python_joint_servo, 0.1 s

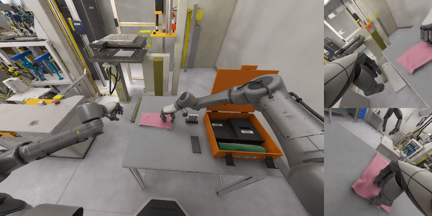R joints 83 35 -117 75 -19 23 96, 633 0 837, 1 2 -100, 9 100 2, 34, tips 12 14 135, 25 64 136, 7 64 135, -11 65 132. L joints 19 65 -38 132 21 -67 62, 569 304 938, 18 -1 -98, -98 7 -18, 27, tips 15 -29 134, 25 -72 135, 6 -72 135, -11 -72 132. Torso joints 747. Base. Camera 135 5 1450, 71 4 -70, 6 -100 0
right.servo_j([1.448, 0.607, -2.036, 1.306, -0.323, 0.406, 1.681])
right.gripper.move(0.034)
right.move_thumb(0.012, 0.014, 0.135)
right.move_index(0.025, 0.064, 0.136)
right.move_middle(0.007, 0.064, 0.135)
right.move_ring(-0.011, 0.065, 0.132)
left.servo_j([0.329, 1.131, -0.656, 2.303, 0.361, -1.166, 1.084])
left.gripper.move(0.027)
left.move_thumb(0.015, -0.029, 0.134)
left.move_index(0.025, -0.072, 0.135)
left.move_middle(0.006, -0.072, 0.135)
left.move_ring(-0.011, -0.072, 0.132)
torso.move(0.747)
base.move(0.000, 0.000, 0.000)

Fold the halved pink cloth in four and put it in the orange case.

right.servo_j([1.421, 0.606, -2.013, 1.297, -0.319, 0.407, 1.657])
right.gripper.move(0.017)
right.move_thumb(0.015, 0.032, 0.134)
right.move_index(0.025, 0.063, 0.136)
right.move_ring(-0.011, 0.064, 0.132)
left.servo_j([0.330, 1.132, -0.656, 2.301, 0.364, -1.165, 1.083])
left.gripper.move(0.028)
left.move_middle(0.006, -0.073, 0.135)
left.move_ring(-0.011, -0.072, 0.131)
